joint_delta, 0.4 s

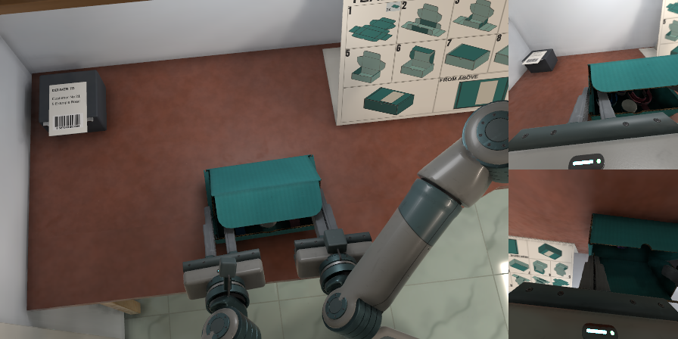R joints 73 -5 -117 105 -158 115 134, 567 56 98, 83 -25 -49, 30 95 3, 2. L joints 25 55 -56 125 -1 -51 65, 615 240 102, 84 -23 -49, -25 -97 3, 20. Torso joints 835. Base. Camera 360 283 1072, 30 -14 -94, -42 -91 0

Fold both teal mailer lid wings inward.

R500502502499502496499498 L458588531568503516532500 B500500500
